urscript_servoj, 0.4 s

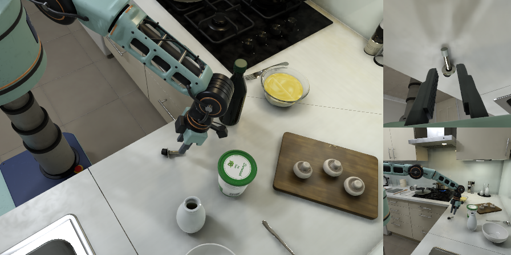R joints 61 89 4 32 -15 77 -27, 335 -611 39, -30 16 -94, -47 -88 0, 27. Torso joints 380. Camera 95 -973 794, 34 44 -83, 82 -58 3
servoj([1.0663, 1.5540, 0.0657, 0.5546, -0.2531, 1.3412, -0.4677])
rq_move(170)
set_torso([0.380])

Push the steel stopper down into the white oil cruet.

servoj([1.0652, 1.5732, 0.0649, 0.5271, -0.2521, 1.3462, -0.4688])
